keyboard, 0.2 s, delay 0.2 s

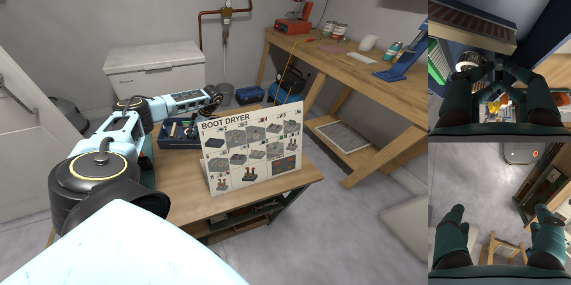R 413 291 -10, 0 100 0, -74 0 67, 112, tips 19 -66 131, 19 66 131, -19 66 131, -19 -66 131. L -98 538 525, -41 90 -13, 30 0 -95, 11, tips 19 12 131, 19 -15 131, -19 -5 128, -19 5 128. Base. Head 42 48. Camera 604, 0 75 67, 100 0 0

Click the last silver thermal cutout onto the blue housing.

L> z10 thumb 0 2 0 index 0 -3 0 middle 0 -2 0 ring 0 2 0
